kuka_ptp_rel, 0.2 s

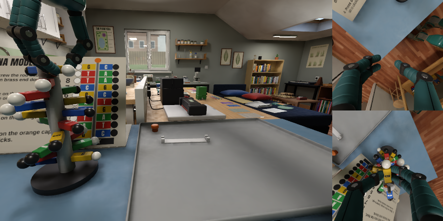R joints 127 41 -89 88 -69 76 124, 497 23 228, 11 11 -99, -61 79 2, 11, tips 0 -15 144, 12 13 146, -12 14 146. L joints 109 85 -67 97 -72 106 -115, 464 333 291, 0 0 -100, -91 -42 0, 30, tips 0 24 145, 12 -23 147, -12 -23 147. Torso joints 448. Base. Head -24 15. Camera 191 -38 218, 88 -39 -26, -40 -91 0

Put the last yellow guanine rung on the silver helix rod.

R: PTP_REL {A1 0.12, A2 0.03, A3 0.08, A4 -0.09, A5 0.13, A6 0.17, A7 -0.06}
R: GRIP(11.0)
R: SET_thumb({thumb_x 0.0, thumb_y -13.2, thumb_z 5.1})
R: SET_index({index_x 0.0, index_y 10.1, index_z 4.0})
R: SET_middle({middle_x 0.0, middle_y 11.1, middle_z 4.0})
L: GRIP(29.9)
